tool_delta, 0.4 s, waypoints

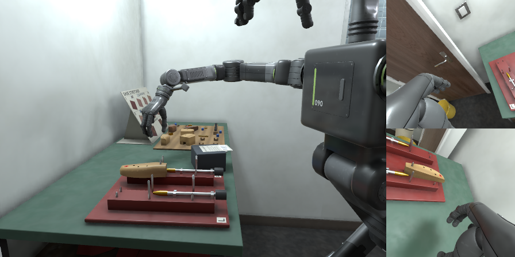R -144 230 975, 4 100 6, -67 7 -74, 56, tips 15 11 125, 24 82 126, 7 83 126, -10 40 66, -21 39 59. L 131 -83 432, 0 100 0, 97 0 25, 96, tips 15 12 123, 21 -106 124, 4 -106 125, -13 -107 122, -28 -104 102. Base. Camera 361, 0 22 98, 100 0 0

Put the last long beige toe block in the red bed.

R395382519496503553499t500500500i500500500m500500500r500500500l500500500 L500500500 B500500500
